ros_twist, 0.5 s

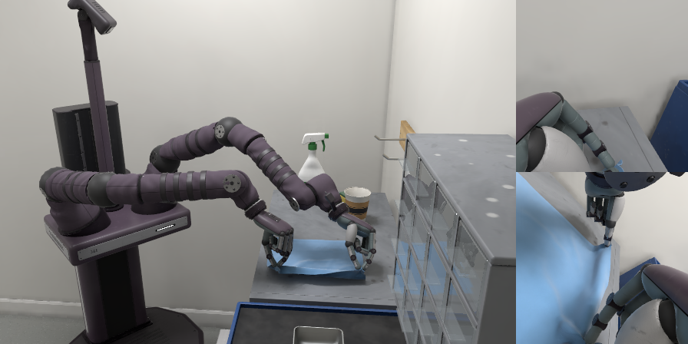R 741 178 50, 19 -12 -97, 81 58 9, 0, tips 15 28 139, 19 41 140, 7 36 67, -9 35 58, -23 35 53. L 892 342 50, 48 -46 -75, -68 -74 1, 0, tips 15 -34 141, 15 -49 142, 7 -37 68, -9 -35 60, -23 -35 54. Camera 1589 -551 726, -74 58 -34, 62 78 -2

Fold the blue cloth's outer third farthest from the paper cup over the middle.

right_twist: {linear: {x: -0.001, y: 0.001, z: 0.000}, angular: {x: 0.01, y: -0.02, z: 0.01}}
right_gripper: {position: 0.001}
right_thumb: {thumb_x: 0.000, thumb_y: 0.000, thumb_z: 0.000}
right_index: {index_x: -0.001, index_y: 0.003, index_z: 0.001}
right_middle: {middle_x: 0.000, middle_y: 0.002, middle_z: 0.000}
right_ring: {ring_x: 0.000, ring_y: 0.003, ring_z: -0.002}
right_little: {little_x: 0.000, little_y: 0.000, little_z: 0.000}
left_twist: {linear: {x: 0.000, y: 0.000, z: 0.000}, angular: {x: 0.00, y: 0.00, z: 0.00}}
left_gripper: {position: 0.000}
left_thumb: {thumb_x: 0.000, thumb_y: 0.000, thumb_z: 0.000}
left_index: {index_x: 0.000, index_y: 0.000, index_z: 0.000}
left_middle: {middle_x: 0.000, middle_y: 0.000, middle_z: 0.000}
left_ring: {ring_x: 0.000, ring_y: 0.000, ring_z: 0.000}
left_little: {little_x: 0.000, little_y: 0.000, little_z: 0.000}
